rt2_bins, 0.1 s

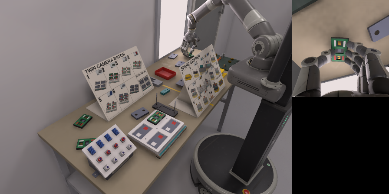R 705 -196 53, 0 0 -100, 22 98 0, 31, tips 0 -28 176, 30 26 178, 0 26 178, -30 26 178. Base. Camera -289 1115 739, 62 -52 -59, -64 -77 0

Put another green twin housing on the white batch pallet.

0 128 128 130 128 128 128 228 128 128 128 128 128 128 128 128 128 128 128 128 128 128 128
